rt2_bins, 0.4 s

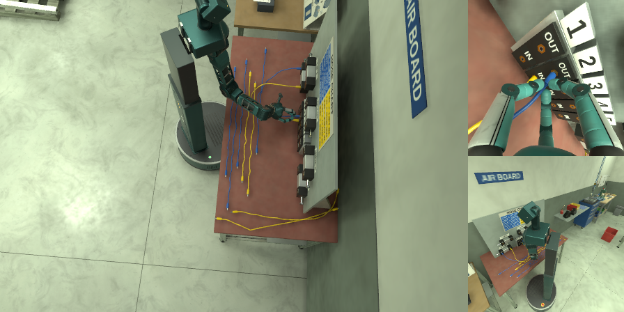R 398 -368 110, 77 -41 -49, -19 -88 44, 10, tips 0 -13 153, 12 7 152, -11 6 153. Base. Camera -346 -1001 2122, 15 26 -95, 90 -43 3

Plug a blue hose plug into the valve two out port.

0 130 126 129 128 128 128 255 128 135 125 121 124 124 136 124 123 128 128 128
